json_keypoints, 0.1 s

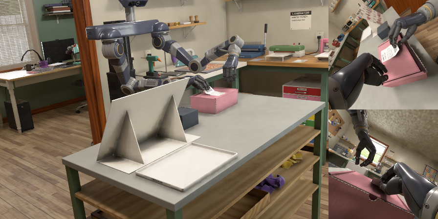R 544 49 961, 80 24 -54, 56 2 83, 0, tips 15 42 123, 21 53 124, 4 53 124, -12 53 121, -28 51 109. L 608 164 985, 1 -4 -100, -21 98 -4, 4, tips 15 -37 125, 21 -56 125, 4 -57 125, -12 -57 122, -27 -59 110. Base. Camera 1645 -1496 1385, -66 70 -27, 74 66 -9
{"right": {"points": [447.2, 20.2, 1025.9, 538.0, 49.1, 952.3, 549.2, 49.4, 968.9], "thumb": [15.5, 42.2, 123.2], "index": [20.6, 52.8, 124.2], "middle": [4.1, 53.1, 124.4], "ring": [-12.0, 52.8, 120.6], "little": [-27.6, 50.6, 109.3]}, "left": {"points": [607.2, 168.0, 1104.8, 605.4, 175.5, 984.4, 610.4, 152.0, 985.3], "thumb": [15.1, -37.2, 124.8], "index": [20.9, -55.9, 125.2], "middle": [4.1, -56.6, 125.4], "ring": [-12.4, -56.7, 121.9], "little": [-27.3, -59.0, 109.6]}, "base": [0.0, 0.0, 0.000]}

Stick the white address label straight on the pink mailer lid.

{"right": {"points": [447.0, 20.3, 1026.0, 537.8, 49.2, 952.5, 549.0, 49.5, 969.1], "thumb": [15.7, 51.9, 119.7], "index": [20.1, 43.6, 120.2], "middle": [4.4, 48.6, 122.0], "ring": [-12.0, 52.6, 120.5], "little": [-27.5, 51.3, 109.2]}, "left": {"points": [606.8, 168.4, 1104.9, 605.1, 175.7, 984.5, 610.0, 152.6, 985.4], "thumb": [15.1, -37.2, 124.9], "index": [20.9, -55.7, 125.8], "middle": [4.1, -56.1, 125.9], "ring": [-12.4, -57.5, 121.9], "little": [-27.4, -59.0, 109.6]}, "base": [0.1, -0.1, 0.000]}
